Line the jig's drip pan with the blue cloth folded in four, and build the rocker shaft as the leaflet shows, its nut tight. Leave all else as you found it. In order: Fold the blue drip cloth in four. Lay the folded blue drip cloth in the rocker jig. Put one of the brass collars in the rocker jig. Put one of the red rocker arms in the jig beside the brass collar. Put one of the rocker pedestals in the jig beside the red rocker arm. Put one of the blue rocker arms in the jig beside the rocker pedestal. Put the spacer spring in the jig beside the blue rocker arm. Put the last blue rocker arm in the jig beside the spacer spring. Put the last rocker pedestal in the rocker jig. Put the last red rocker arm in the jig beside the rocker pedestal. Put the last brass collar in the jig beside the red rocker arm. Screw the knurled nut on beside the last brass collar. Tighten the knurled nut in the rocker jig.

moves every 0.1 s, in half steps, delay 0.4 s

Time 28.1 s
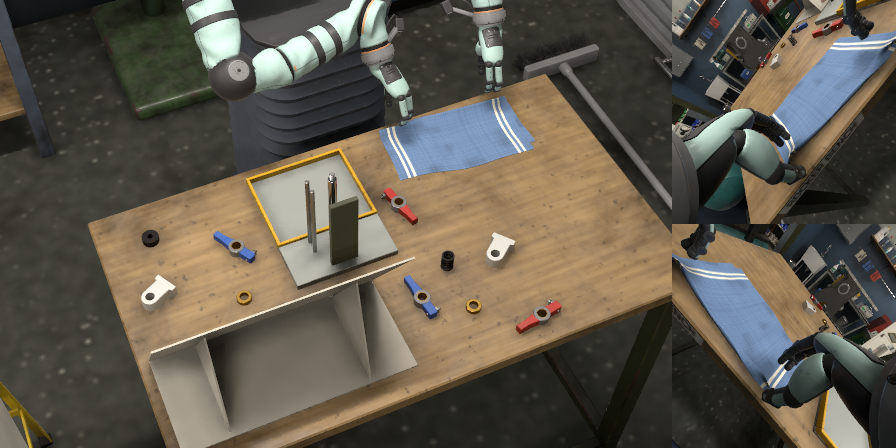C552 R526869610500600501555501416039t513513605i518565605m503565605e449826591 L571870631499600499480501598039t512487605i518435605m503435605e606805714

R549494473501438498500 L470494471501560503500
R548494473501440498500 L472498470499560502500
R549496473501440498500 L471500469500562500500
R550498472502440496500 L468502470500560500500
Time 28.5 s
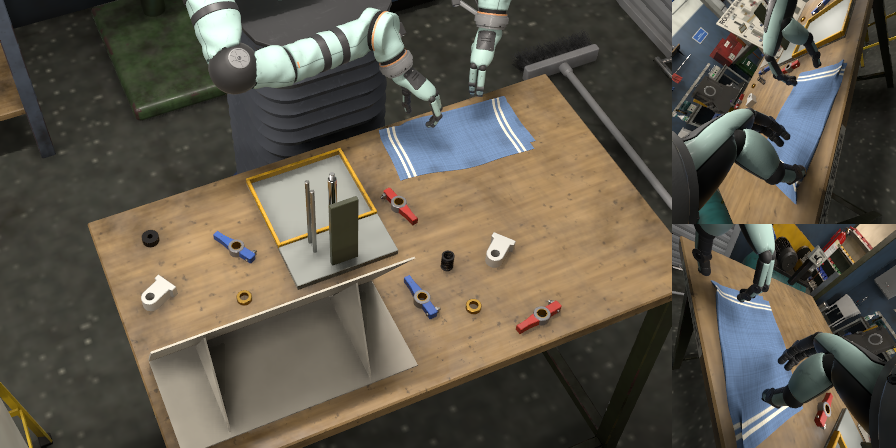C552 R538866604498600501586502448039t513513605i518565605m503565605e451813584 L565866625499600500524500597039t512487605i518435605m503435605e609799706

R551502470502440496500 L469504473500560500500
R548506475501446498500 L472506477500556500500
R540506482499456497500 L476506481499546502500
R525506490499468497500 L484502487499530502500
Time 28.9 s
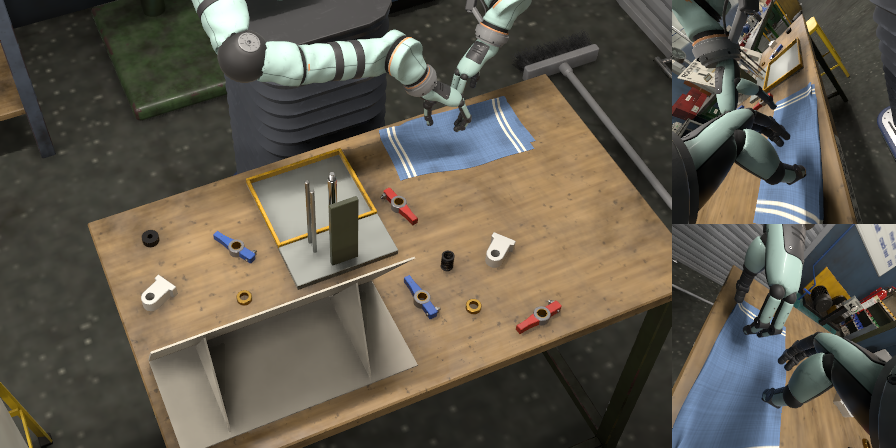C552 R550866598497600500600503492039t513513605i518565605m503565605e457805583 L558867619499600501565500576039t512487605i518435605m503435605e610796693

R508502497 L491498495498514499500
hold
R495496502499500497500
hold
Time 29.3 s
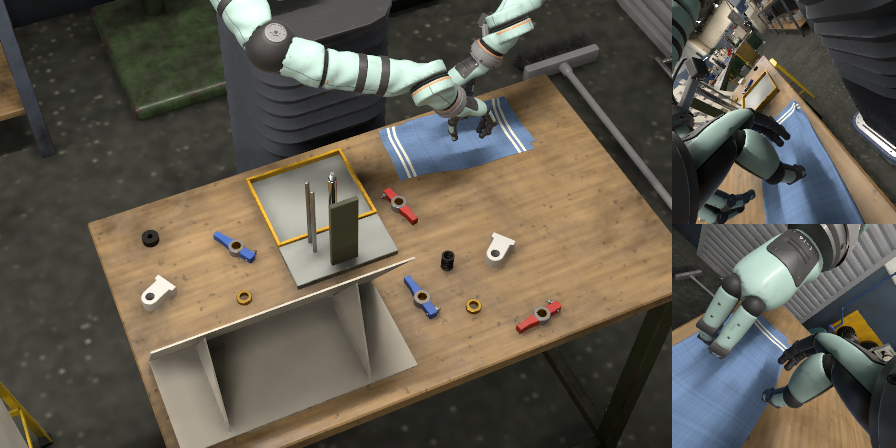C552 R561867593498600500595502532039t513513605i518565605m503565605e468806590 L553869614498600501590501543039t512487605i518435605m503435605e608800681

R497498501500500500500
hold
hold
hold
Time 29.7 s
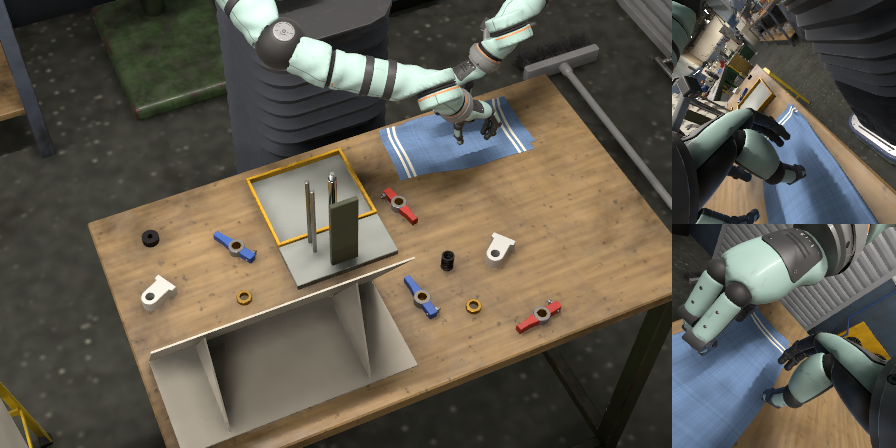C552 R562868592499600500592501538039t513513605i518565605m503565605e470808592 L552869613499600501593501538039t512487605i518435605m503435605e607801680

hold
R495494502 L496498503
hold
hold
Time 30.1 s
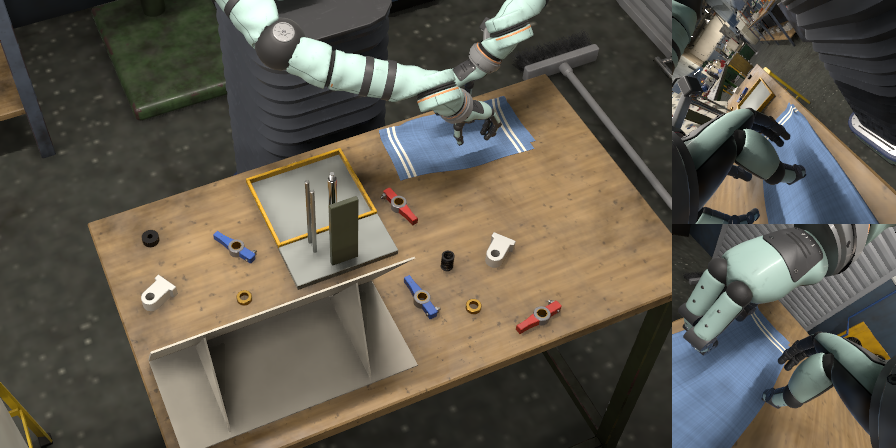C552 R562868592499600500592501538039t513513605i518565605m503565605e471808592 L552869613499600501593501538039t512487605i518435605m503435605e607801680

hold
R496514504 L495512509
R493530505499502497500 L495528515499502502500
R492536507500504496500 L494538517
R492536507 L495540515499502502500
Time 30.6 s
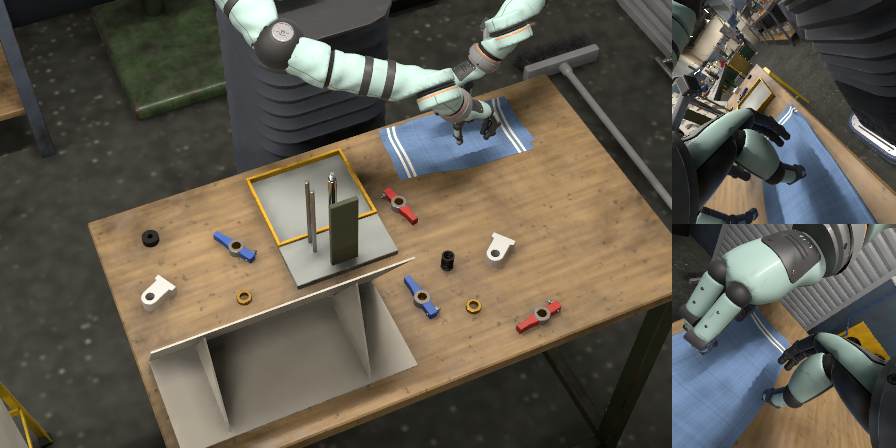C552 R562868592499600500592501538039t513513605i518565605m503565605e470808592 L552869613499600501593501538039t512487605i518435605m503435605e607801680

R496532504501502498500 L495534509
R496526503 L496526504500502500500
R496516503 L496516500
R495508502 L496508500500500500500
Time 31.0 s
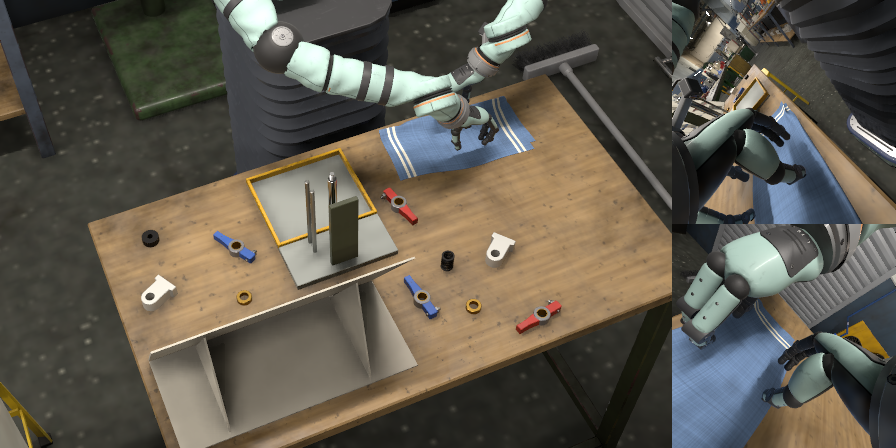C552 R561874593501600500593499537039t513513605i518565605m503565605e470812594 L551875615498600500593502537039t512487605i518435605m503435605e607805681

R495506502 L497508501
hold
R498506499t502499500 Lt501498500
Rt503499500
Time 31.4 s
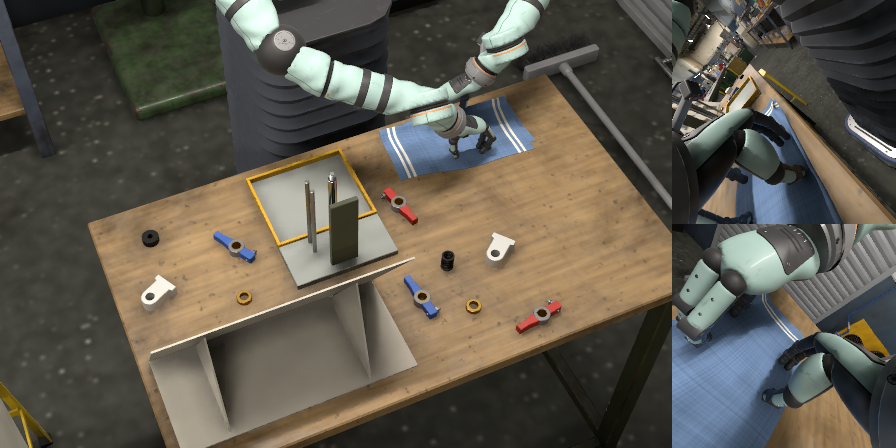C552 R561880593501600501593498536039t512513605i518565605m503565605e470815596 L551881616497600500593503536040t513487604i518435605m503435605e605809682

Rt502503500i500497500m500498500 Lt501496500i500503500m500503500
Rt501508500i500492500m500492500 Lt500491500i500508500m500508500
Rt501511500i500488500m500489500 Lt500488500i500512500m500512500
Rt501511500i500488500m500489500 Lt500488500i500512500m500512500
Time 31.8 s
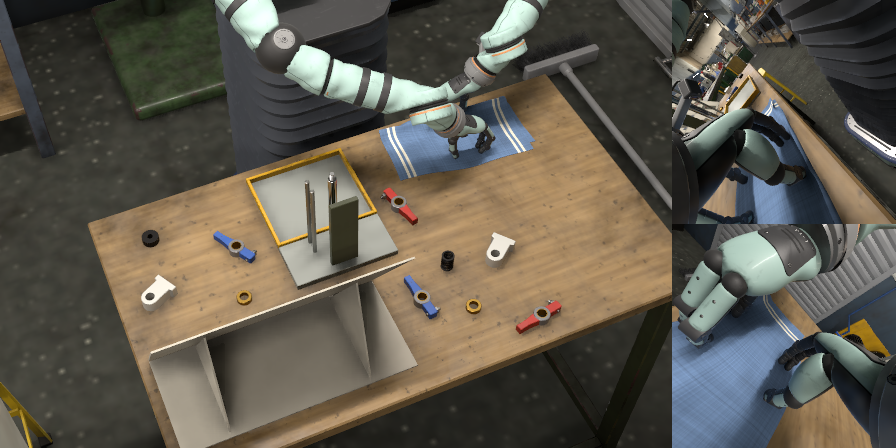C552 R561880594501600500593499536038t511514604i518565605m503565605e471815597 L551881616498600500593502536040t512488604i518435605m503435605e605809681

Rt501510500i500489500m500489500 Lt501489500i500511500m500510500
Rt501509500i500494500m500495500 Lt501490500i500506500m500505500
Rt501502500i500496500m500496500 Lt501497499i500504499m500502499
Rt500502500m500498500 Lt502486496i499511496m500506498
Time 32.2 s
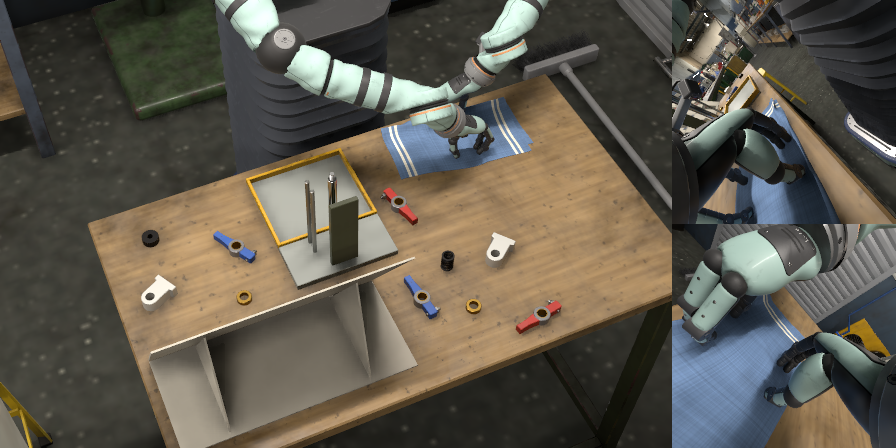C552 R561880594501600500593499536028t512518604i518559605m503559605e471815597 L551881616498600500593502536030t512484604i518441605m503442605e605809681

Rt501502500i500497499m500499500 Lt503477490i499517492m500510496
Rt502513496i499490496m500496498 Lt503476489i499517492m500510496
Rt503523490i499484492m501492496
Rt503521490i499485493 Li496513494
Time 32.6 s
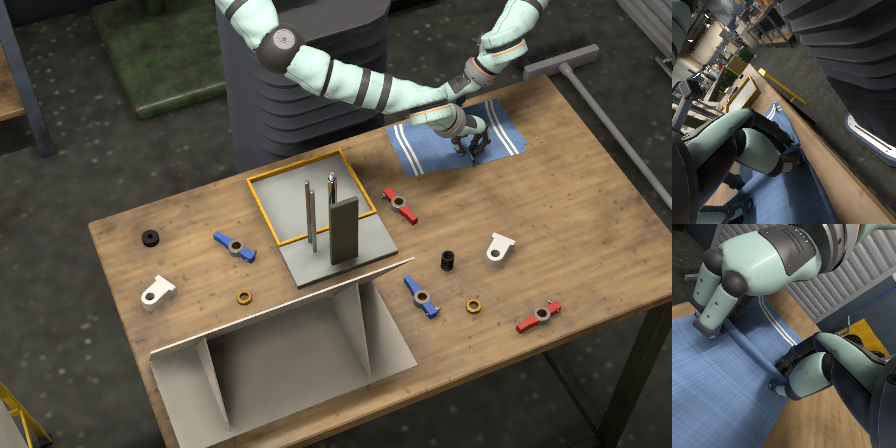C552 R561880594501600501593498536008t512529604i518549605m503550605e471815597 L551881616497600500593503536009t512473604i518451605m504451605e605809681

Rt502517493i499488495m500495499 Lt504483493i499513495m501506498
Rt502514494i499489496m500497499 L500502500t504486495i500512496m501505499
R497502501t501513495i499490496 L500500500t503487495i499510496
R498500499t502512496i500490497m500498499 L499498502t502487496i498510497
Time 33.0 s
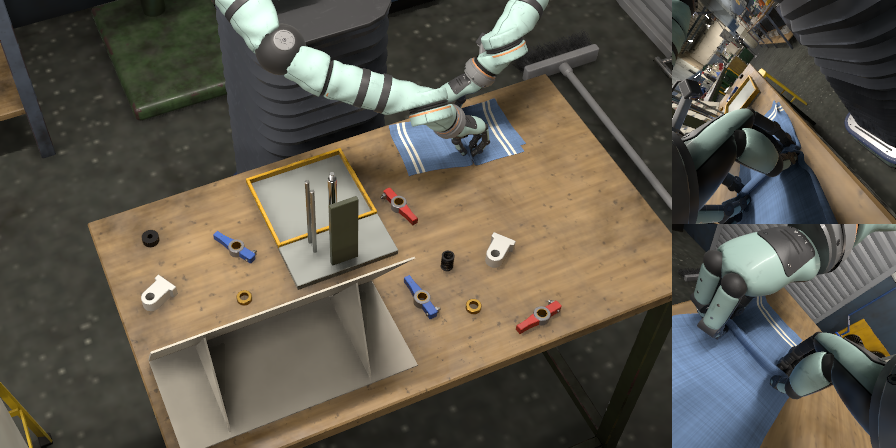C552 R561880594501600501593498536001t513533603i517545604m503546604e471815597 L551881616497600500593503536000t512467602i518456604m503456603e605809681

R498496499t502511496i500491497 L499496502t502488496i498509497
R497494501t501511496 L499494502m501504499
R497492501 L499492502
Rt501510497m500498500 L498492504t502489497
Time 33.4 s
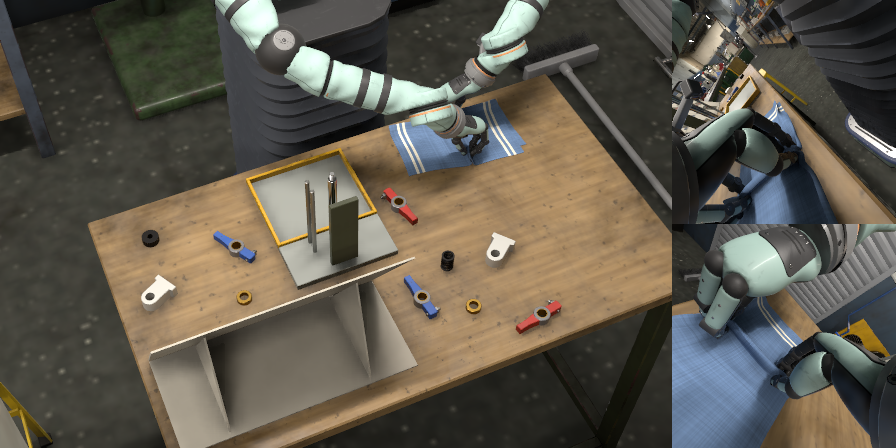C552 R561880594502600501593498536000t513533603i517545604m504545604e470815597 L551881616497600500593503536000t512469603i519457604m503457604e605809681

L496494503i499508497
R496496500i499492497
Lm500504498
Rm500497499
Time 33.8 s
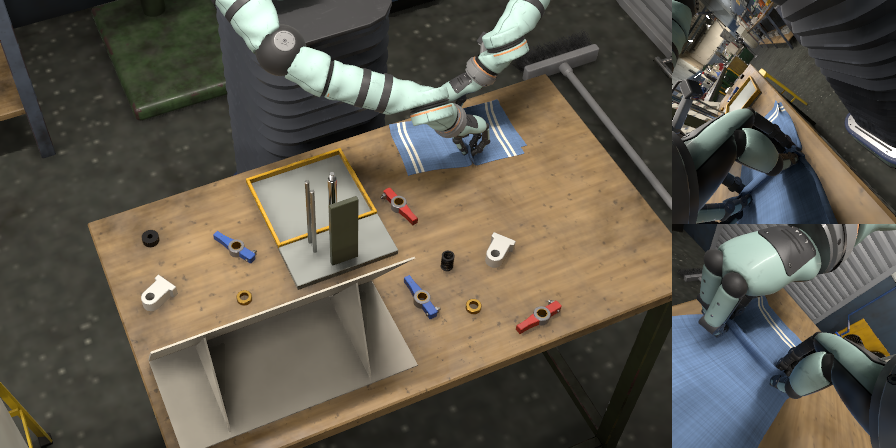C552 R561879594501600501593498536000t513532603i518545605m504545604e470815596 L551880616497600500593503536000t512469603i518457605m504457605e606809682

Ri500491497
R497492501 L497492501
R496482503498500504500t501511496 L497482501502500496500
R495472502 L499472502503500495500
R495464502499500502500 L497462501
R495466502499500502500 L497462501
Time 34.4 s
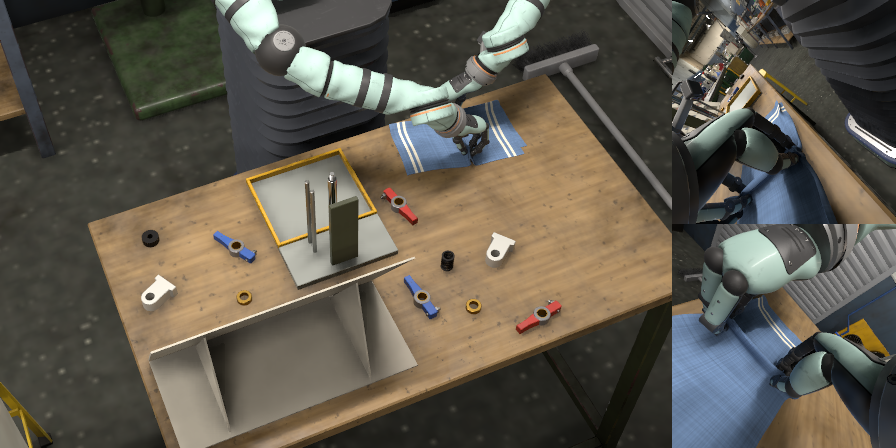C552 R561879593501600501593498536000t513532604i518545605m503544604e470815596 L551880616497600500593503536000t512469604i518457605m504457605e606808682

R496478503 L497478501
hold
hold
hold
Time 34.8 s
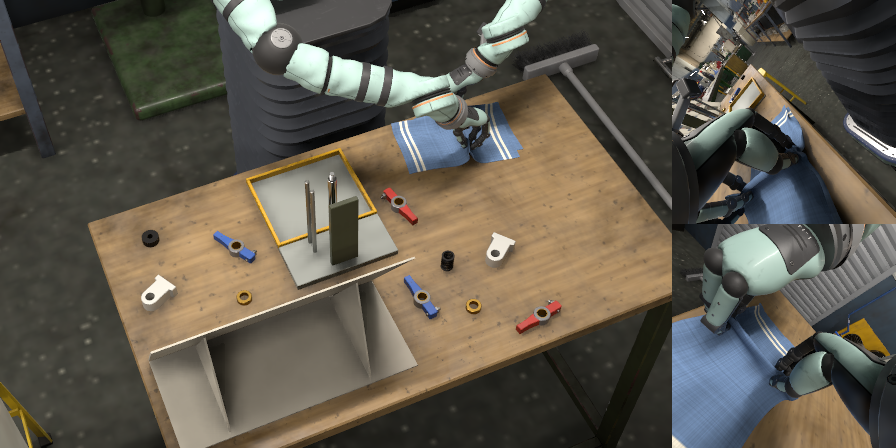C552 R560873593499600500593501536000t513532604i518544605m503544604e469812593 L551874616499600501593500536000t512469604i518457605m504457605e607805681

hold
R495476502 L496476500
R495452502e494470481 L494452499
R496434500e496458478 L492438498498500499500
R496422498 L487430498
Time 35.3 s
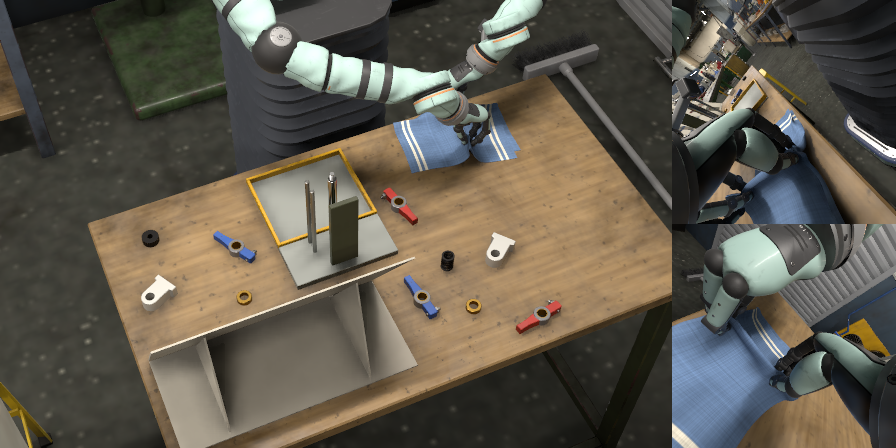C552 R561872594499600500593501536000t513532604i518544605m503544604e469810592 L551872616499600502593500536000t512469604i518457605m504457605e607803681

R492420498 L487426495498500499500
R485420495498500499500 L486424493
R474426485496498498500 L475430487498500499500
R462436478496498498500 L463442481496498498500
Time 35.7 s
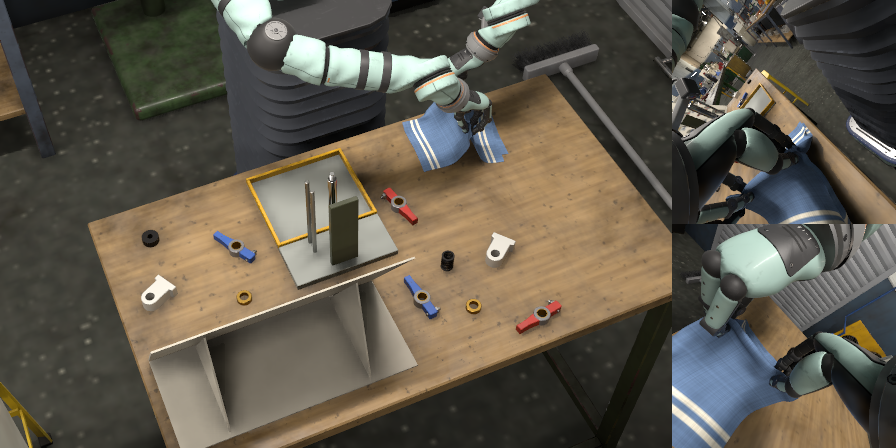C552 R560861593499600499593501536000t513532604i518544605m503544604e468804589 L550862616499600501593500536000t512469604i518457605m504457605e609798681

R444456474496500498500 L444458474495498497500
R431472467495498497500 L431472467493500496500
R422484463493498496500e427486472 L423484461492500498500
R418490458493498496500 L422490456492498498500
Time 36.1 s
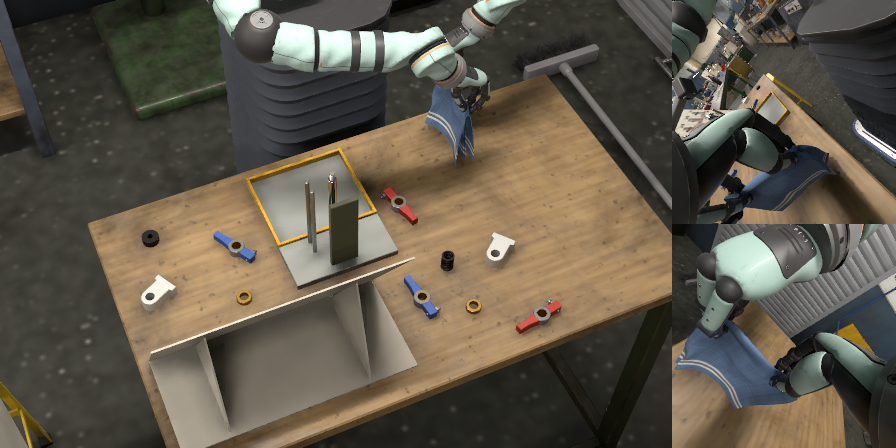C552 R556845591500600497593501536000t513532604i518544605m503544604e463795583 L546847613500600499593500536000t512469604i518457605m504457605e609790679

R417494460494498499500 L422492458490498497500
R420496464494498499500 L422494463490498497500
R424500464492498498500 L424496464492498498500
R429504464492498498500 L425500462492500498500
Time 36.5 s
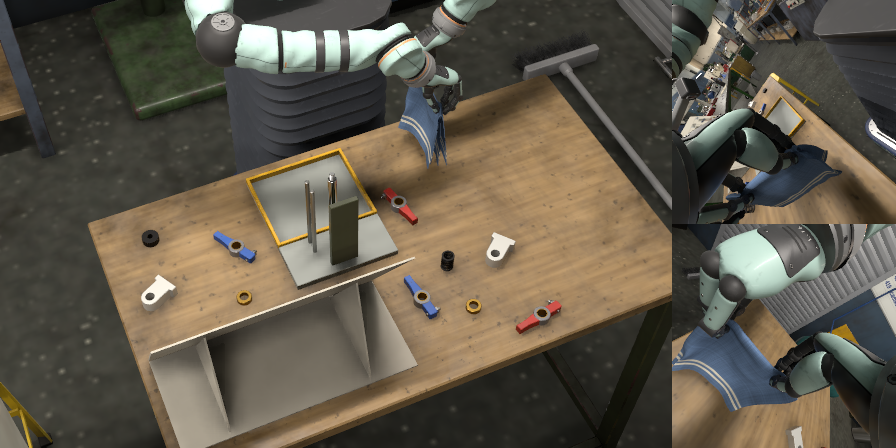C552 R542839583503600492593500537000t513532604i518544605m503544604e448790576 L532842605502600494593500537000t512469604i518457605m504457605e606790667

R430504465495500497500 L428500461491500495500
R433502464495500497500 L430500460491498495500
R433506464494498499500 L434506462492498498500
R434516466496498500500 L437514466494500499500
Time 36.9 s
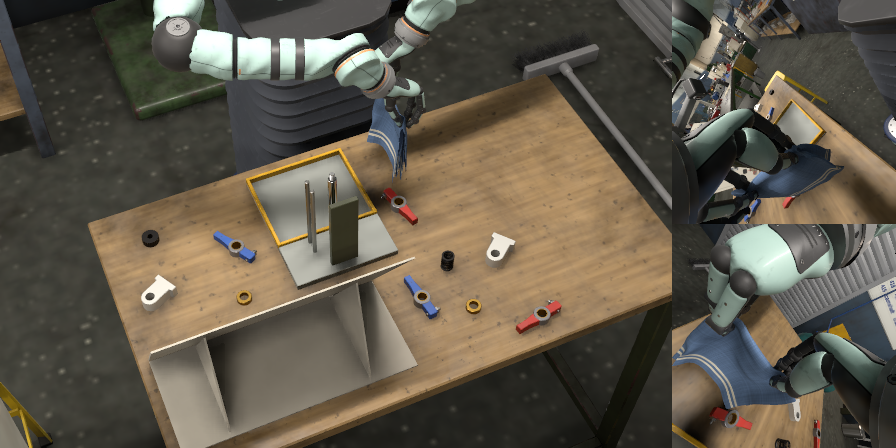C552 R525839575505599486592501538000t513532604i518544605m503544604e431789573 L515841596505599489592500538000t512469604i518457605m504457605e597793651

R443534471497500501500 L445530472496500500500
R450546475498500499500 L449544476496498500500
R449554476 L451554477
R446556479499500502500 L450558479
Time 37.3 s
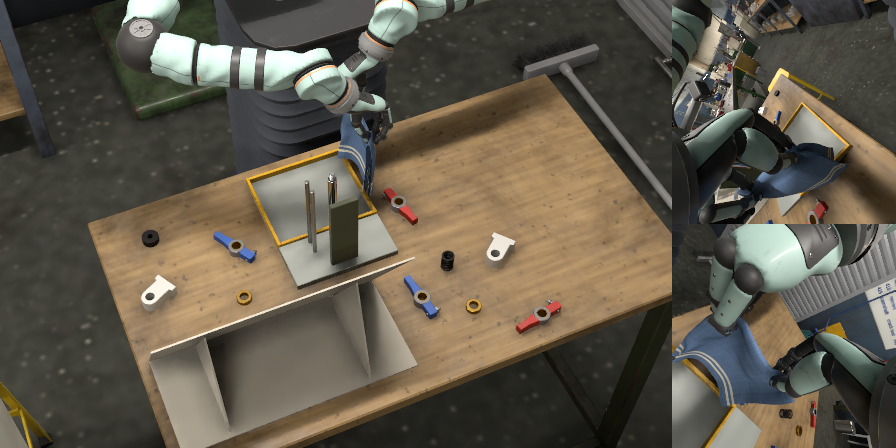C552 R510841566507598482592500539000t513532604i518544605m503544604e416791574 L500843587507598484592500539000t512469604i518457605m504457605e584795638

R445552481 L449558481
R447550480 L446554482
R447550480e472520515 L446552484
R446550482 L446552486
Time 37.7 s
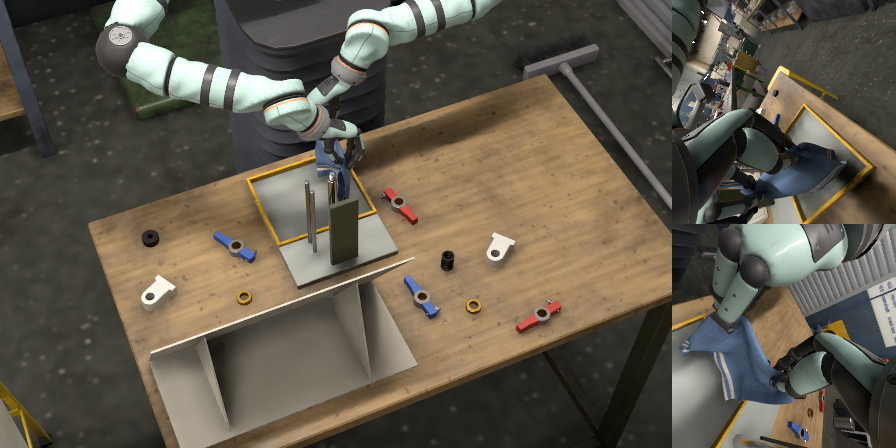C552 R498852560508598481592500539000t513532604i518544605m503544604e406796577 L488853581508598482592500539000t512469604i518457605m504457605e572802632

R452546484 L453550487
R458542485 L460544486
R464538486 L469540486
R471532490 L478534491
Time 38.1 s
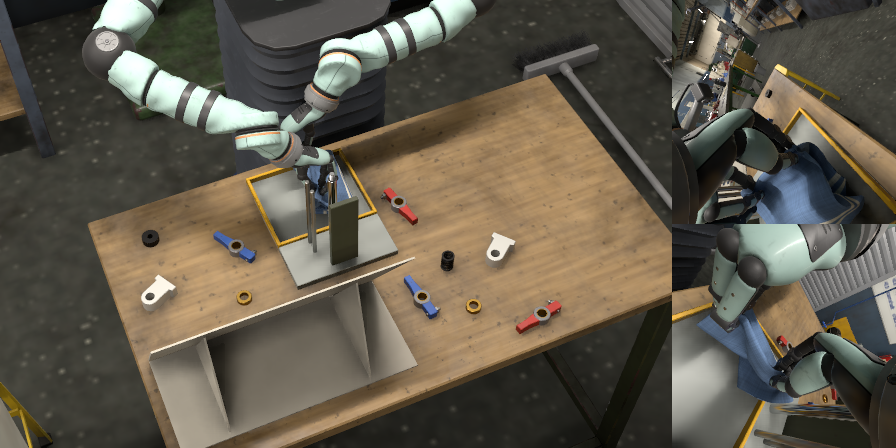C552 R486864555507598481592501539000t513532604i518544605m503544604e399801581 L476866576508598482592500539000t512469604i518457605m504457605e559810628

R482524495 L485526495
R492516498 L492518498
L497510501
R499500502 L501502503
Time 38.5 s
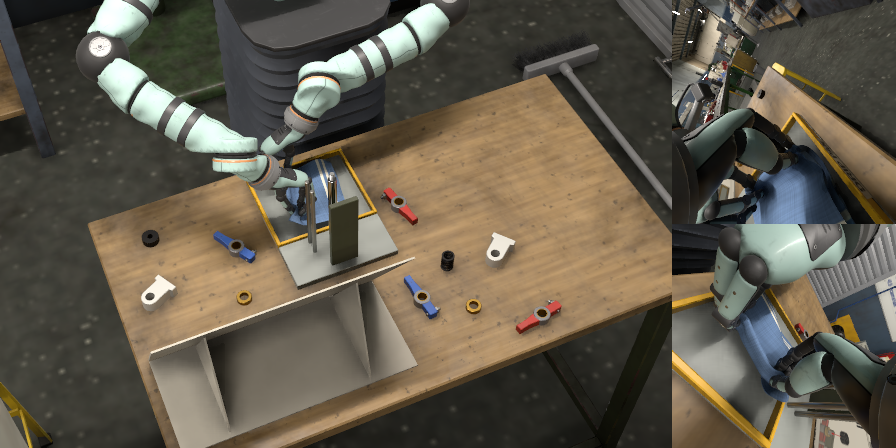C552 R476874551507598481592501539000t513532604i518544605m503544604e395807584 L467875573508598482592500539000t512469604i518457605m504457605e547816628

hold
hold
hold
Rt500506498i499497498m500502500 Lt502494498i499503499m500500499
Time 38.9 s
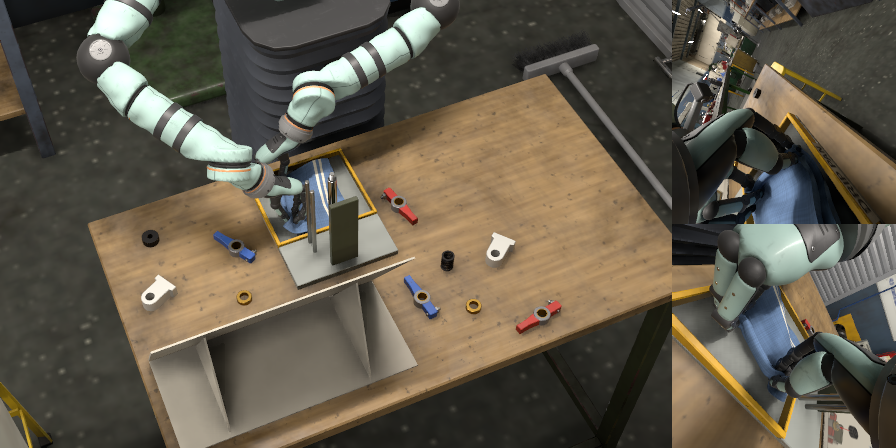C552 R474877551507598481592501539000t513532604i518544605m503544604e394809585 L465879572508598482592500539000t512469604i518457605m504457605e542818628

Rt500497500i499506500m500509501 Lt501503500i500493500m499491500
Rt500490501i499513500m500513501 Lt501509500i500486500m500486500
Rt500488501i500513500m500512501 Lt501511501i500486500m500486501
Ri500512500m500507500 Lt500511501m500492501
Rt500496500i500509500 Lt500509500i500496500m500497500
Ri500507500
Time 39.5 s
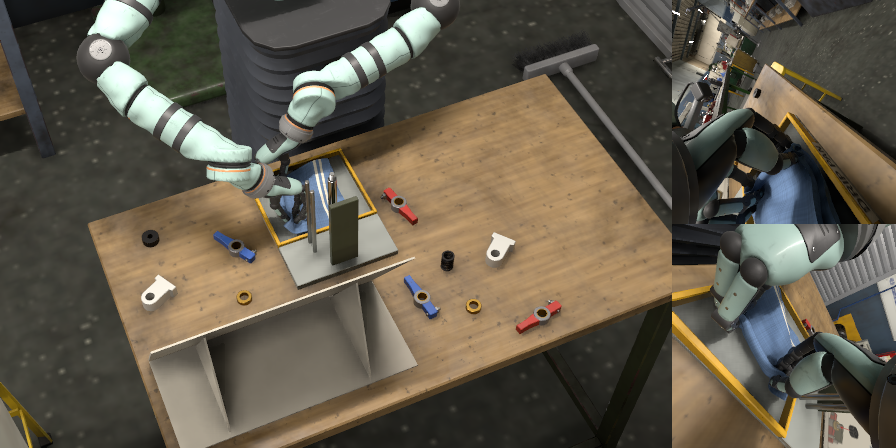C552 R474877551507598481592501539004t513531604i518546605m503549605e394809586 L465879572508598482592500539003t512470604i518454605m504453605e542818628

L501496503
R496492500i500502501 L491492500e488488494
R487488498 L482486495500502500500t501501501e477478488
R482480495498500499500i500497501 L475478492t500498501e472468484
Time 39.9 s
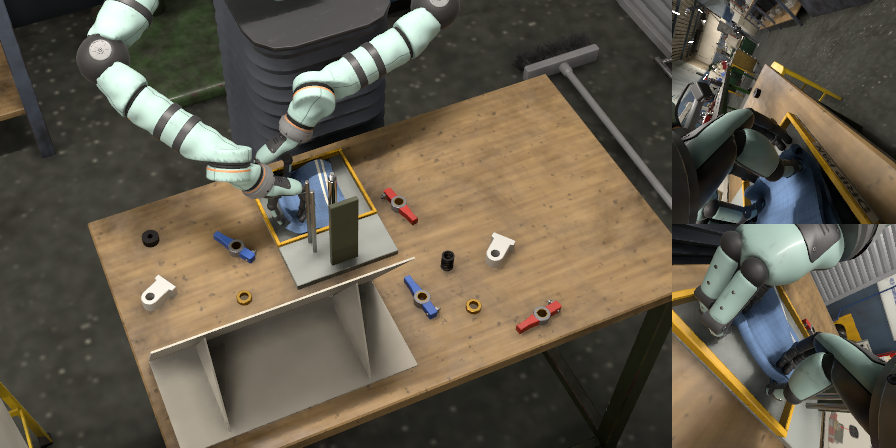C552 R474877551507598481592501539025t513521605i518559605m503558605e394809586 L465879572508598482592500540025t512480604i518442605m504442605e542818628

R480474495i500496500 L472468493t500496500e474460480
R482462500i500496500 L480456499t500496500e489456481
R487450507 L492448507e504458484
R495450515 L496448516
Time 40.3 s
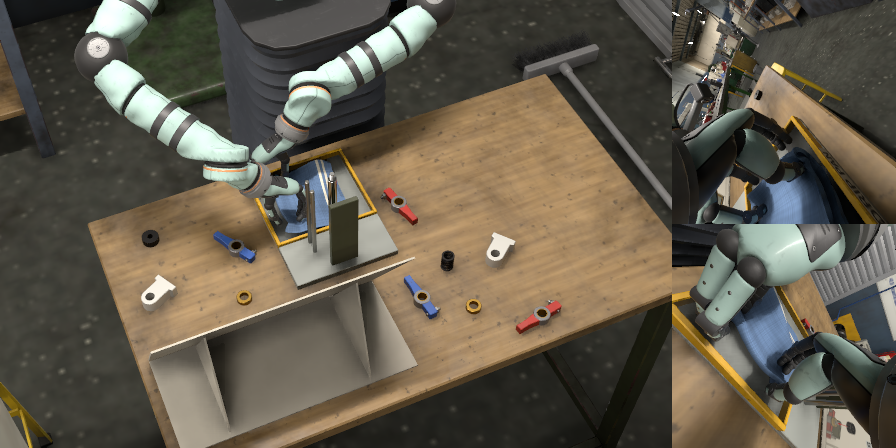C552 R472876550507598481592501539027t513521605i518562606m503558605e393808586 L462878571508598482592500539028t513483604i518442605m504442605e540815627

R501456521 L498454521
R502474514 L498472517
R501490507
hold
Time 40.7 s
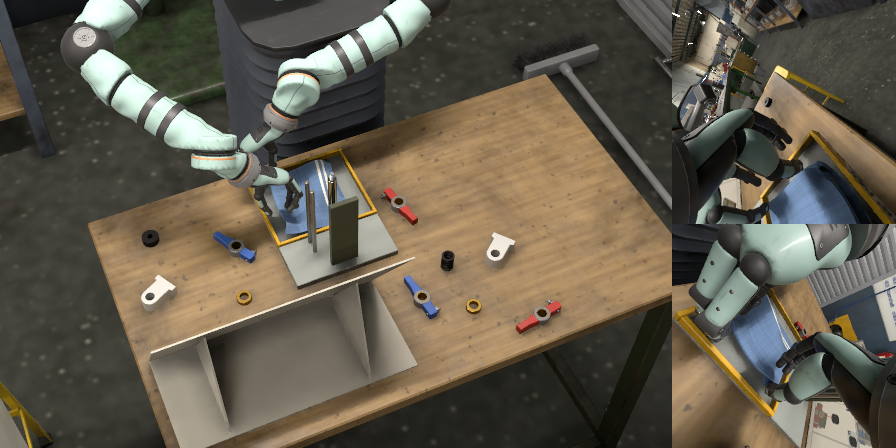C552 R469868550507598480592501539024t513521605i518558606m503558605e389803587 L458868571508598482592500539024t513479604i518442605m504442605e538806623

hold
L501496503
hold
R504496504 L504496504
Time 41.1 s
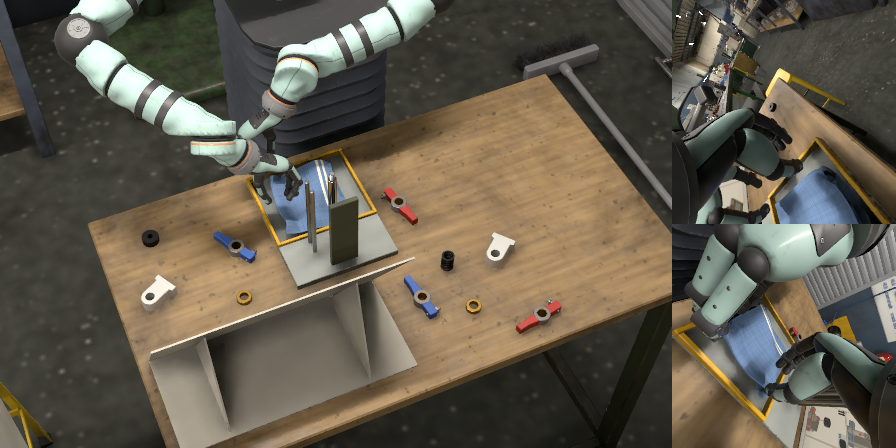C552 R469863552507598480592501539024t513521605i517558606m503558605e386800587 L458864573508598482592500539024t513479605i518442605m504442605e540803622

R507496504 L504496504
L503496504
hold
hold
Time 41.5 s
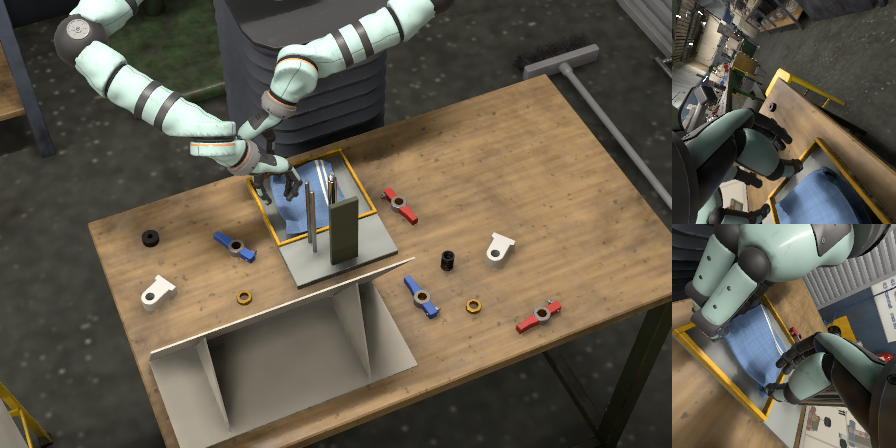C552 R469863552507598480592501539024t513521605i517558606m503558605e386800587 L458864573508598482592500539024t513479605i518442605m504442605e540803622

R495486506502516501500 L529490519507492504500
R488472510504534502500 L557484533513482509500
R487462513504544502500 L582478537517474511500
R487458513506552501500 L601474535520466513500
R487456513507556499500 L609474528522462514500
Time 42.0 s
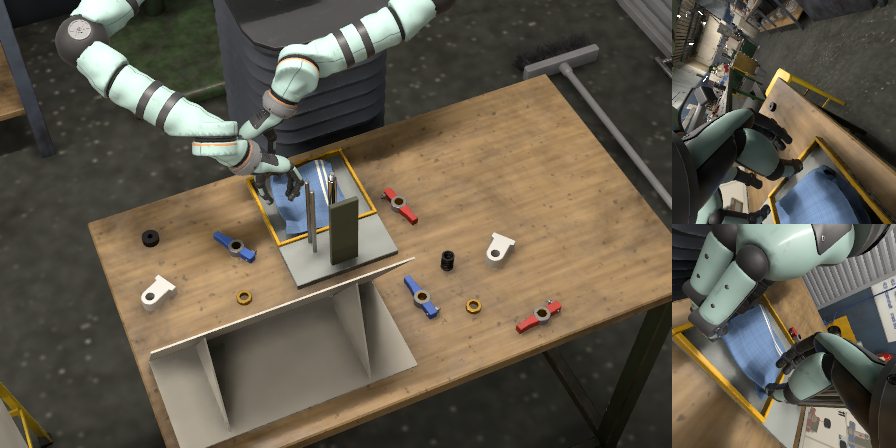C552 R469863552507598480592501539024t513521605i517558606m503558605e387800587 L458864573508598482592500539024t513479605i518442605m504442605e540803622

R484456514507558499500 L610478518520458514500
R483458512510558498500 L609482506517454515500
R484460510508560497500 L612484496515452514500
R486462511506560496500 L615482486513450513500
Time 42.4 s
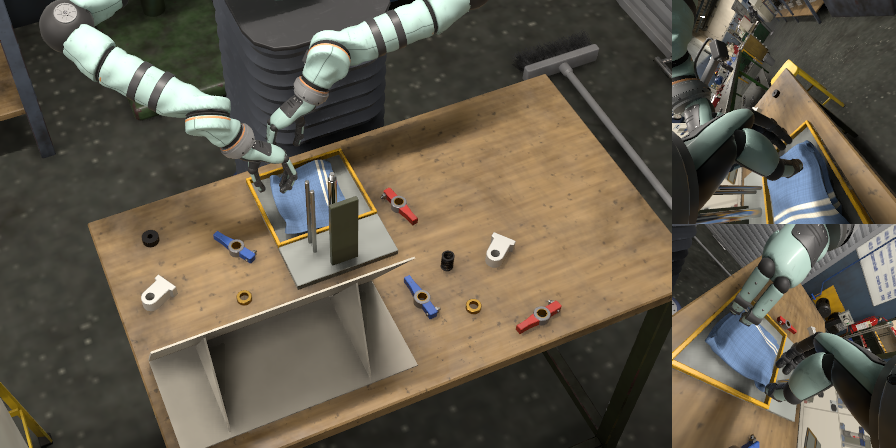C552 R466857554500598482600501508024t513521605i518558606m503558605e381791589 L475860580502600495583501556024t513479605i518442605m504442605e559802626

R487462513505558498500 L614478479511450514500
R490466515504556497500 L611476471506450514500
R493470514501552498500 L611478462504448513500
R496478512502538501500 L610478455504450511500
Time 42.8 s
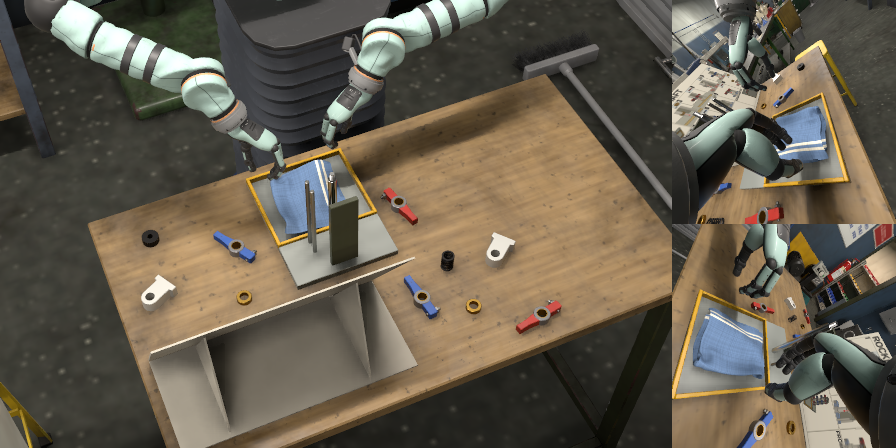C552 R462848556495599489593501464024t513521605i518558606m503558605e376784593 L498856581490599506559501580024t513479605i518442605m504442605e579801636

R501486507502524501500 L609480450502452510500
R500492504500512500500 L604482445499452511500
R501496503500504500500 L600484441499454511500
R499498502 L597480442497456510500e500490496
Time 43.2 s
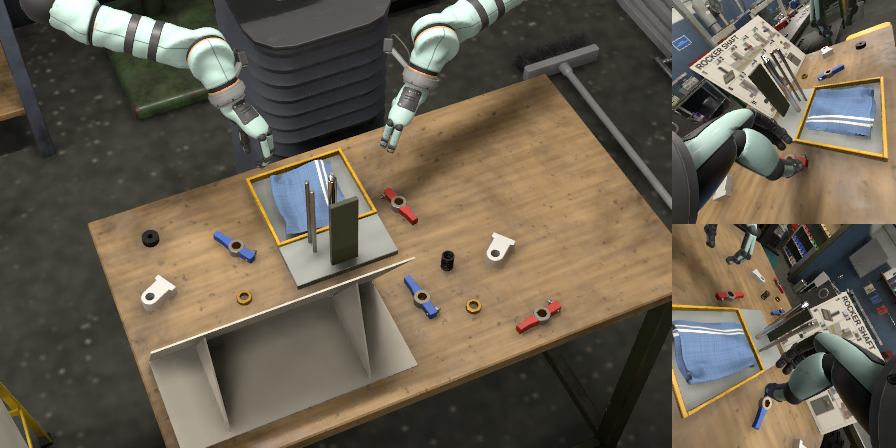C552 R459841558493600494570500429024t513521605i518558606m503558605e374781594 L523851574476597506524500597024t513479605i518442605m504442605e592798646

L598478444497458510500e498488495
L600480445495460511500e496496491
L601480446493460510500
L599476447492462512500
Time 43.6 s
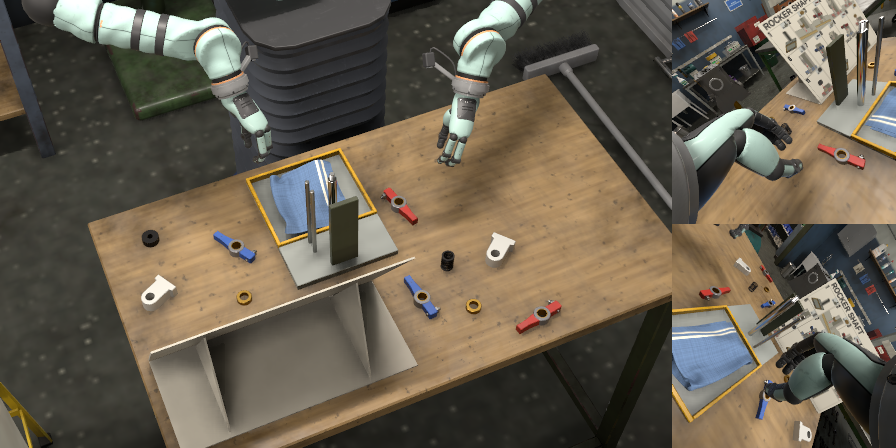C552 R459839559493600495562501421024t513521605i518558606m503558605e375781593 L546848561467594497488499599024t513479605i518442605m504442605e595796650

L594470451492466512500
L580476462493472510500
L562484471492480507500
L534490486494488504500
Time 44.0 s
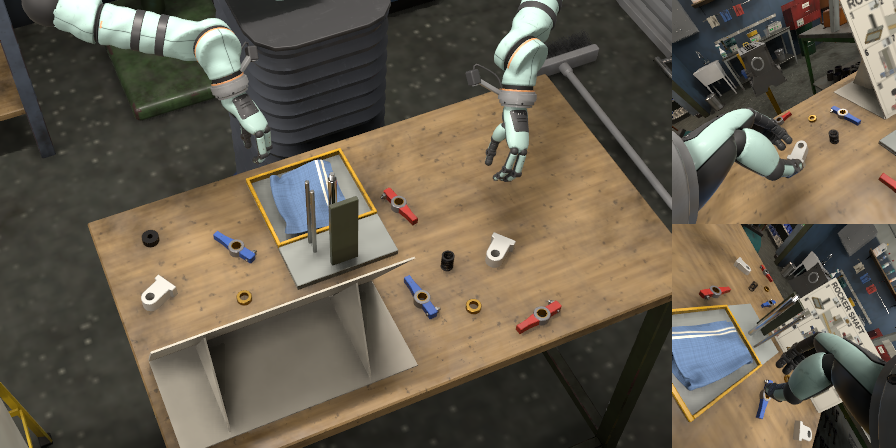C552 R459840559493600496562501421024t513521605i518558606m503558605e375782593 L568844548462591483458499591024t513479605i518442605m504442605e595795649

L508494497
hold
hold
hold
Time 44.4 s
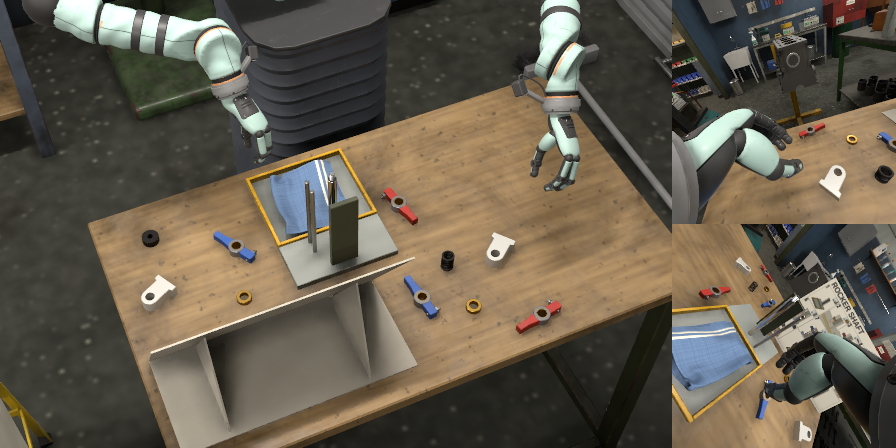C552 R459839558493600496562501421024t513521605i518558606m503558605e375782593 L586839539459586470440499580024t513479605i518442605m504442605e592795645

hold
L497498501
R499498502 L497498501
hold
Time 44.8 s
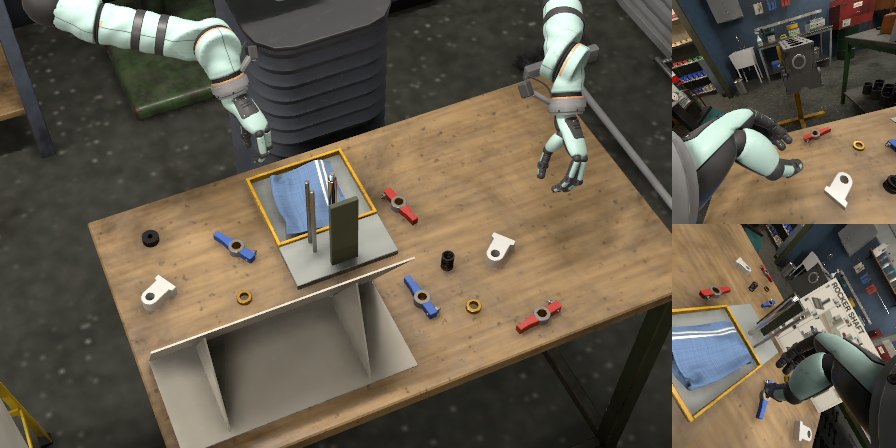C552 R459839559493600496562501421024t513521605i518558606m503558605e375781593 L588839538459586468438500579024t513479605i518442605m504442605e591795645

hold
hold
B501502495
B506505482
B512510465
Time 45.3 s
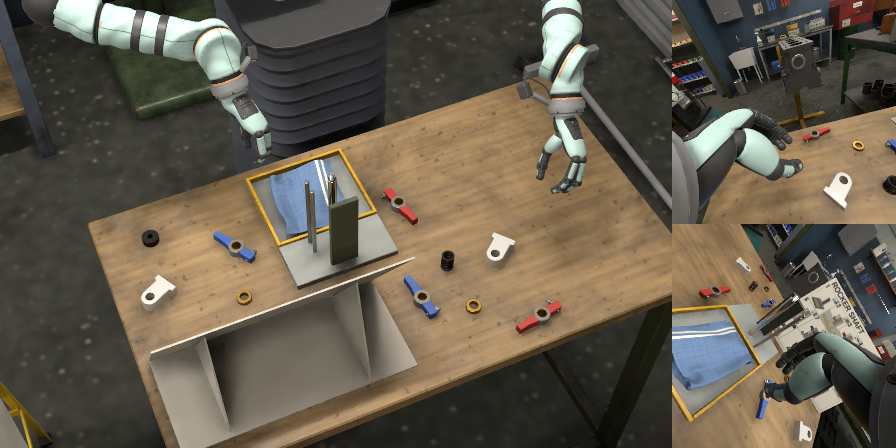C552 R459840558493600496562501421024t513521605i518558606m503558605e375782593 L587839538459586468439500579024t513479605i518442605m504442605e591795645

B517514451
B521516443
B521516442
B518514449
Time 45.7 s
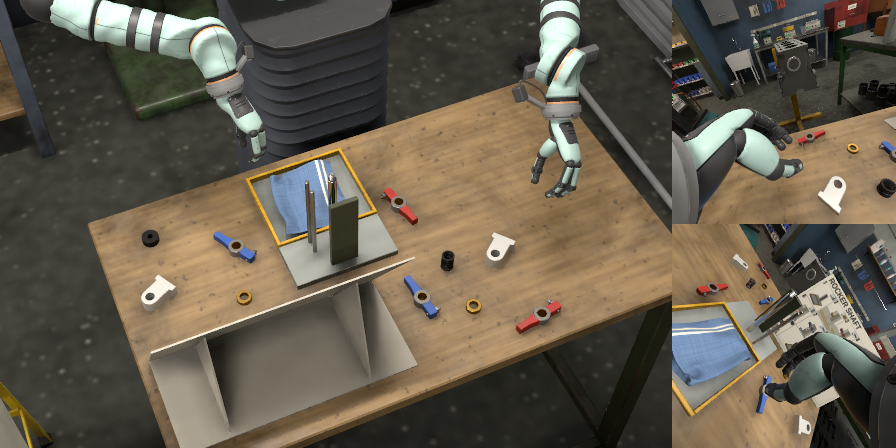C552 R456839559493600496559501419024t513521605i518558606m503558605e374782595 L583838533458586470442500581024t513479605i518442605m504442605e591795641

B513511463
B506506481
hold
hold
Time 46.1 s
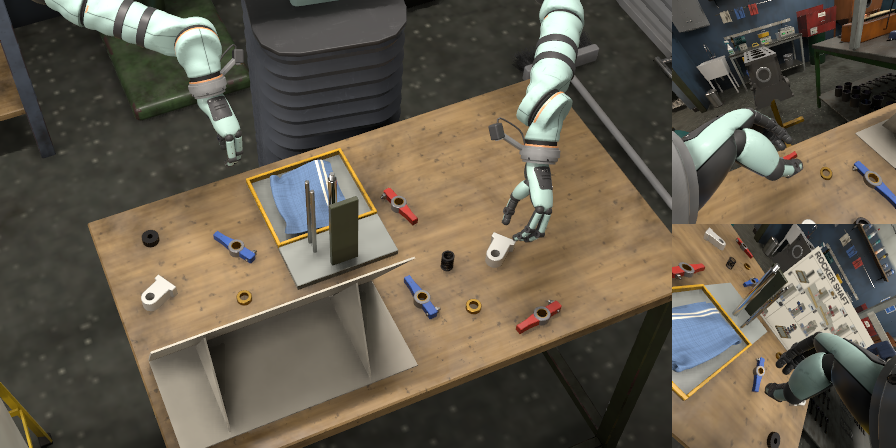C552 R446840557492600498544502410024t513521605i518558606m503558605e371782607 L567840510453586478456499590024t513479605i518442605m504442605e592795617

hold
hold
hold
hold
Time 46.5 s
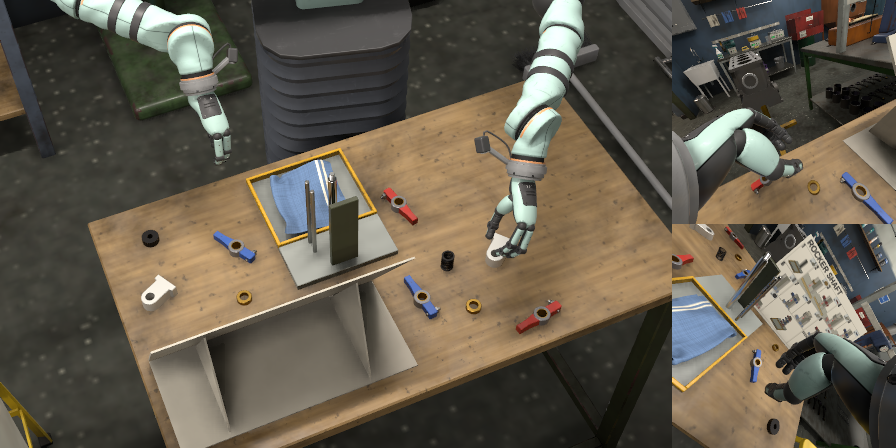C552 R443839559492600498540501408024t513521605i518558606m503558605e370781613 L561839506453586480461500592024t513479605i518442605m504442605e593795608

hold
hold
hold
hold
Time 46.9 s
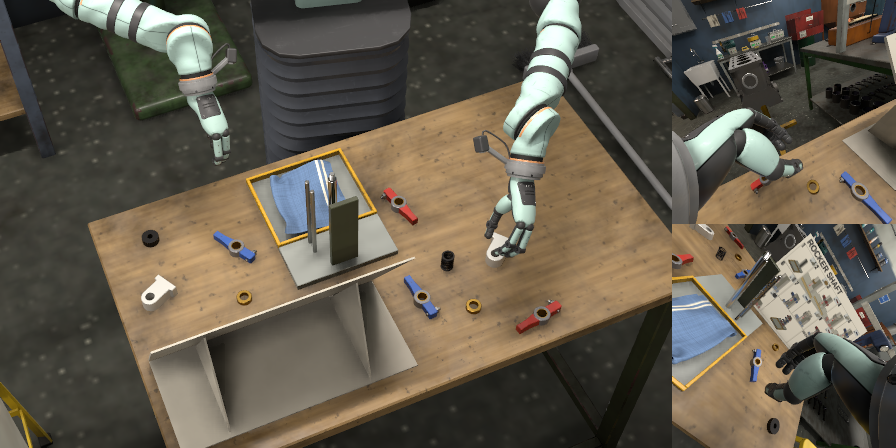C552 R443840558492600498540501408024t513521605i518558606m503558605e370782613 L561839505453586480461500592024t513479605i518442605m504442605e592795608

R502504500 L500504502e495512497
R502516500e501526496 L500516502e497534497
R500528502e498544498 L502530502e500554498
R502540502e499554496 L502544502e501564496
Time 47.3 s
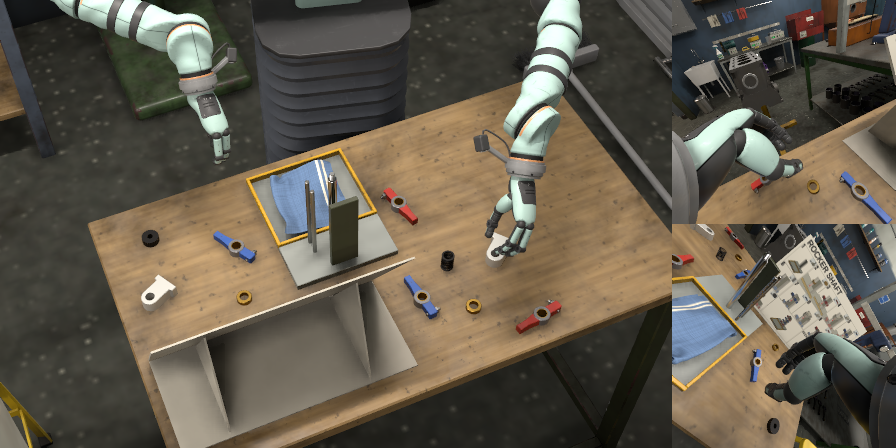C552 R442839558492600498540501408024t513521605i518558606m503558605e370781613 L561839506453586480461500592024t513479605i518442605m504442605e592795608

R502546502500500500500e499554494 L500548500500500500500e499566496
R500544502e499552494 L500546502e501562496
R500540502e499548494 L499540504e505556497
R502536502500500500500e499544494 L501536504e505552495
